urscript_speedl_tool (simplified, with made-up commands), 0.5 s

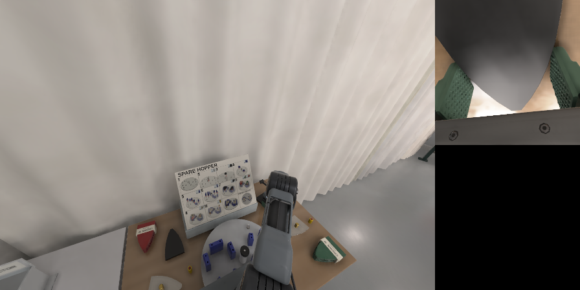R 337 827 600, 0 100 0, 82 0 57, 82. Base. Camera 1643, 0 54 84, 100 0 0

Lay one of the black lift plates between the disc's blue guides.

speedl(in_tool([-0.004, 0.001, -0.067, 0.00, 0.00, 0.00]), a=5)
rq_move(60)
set_base([0.000, 0.000, 0.000])
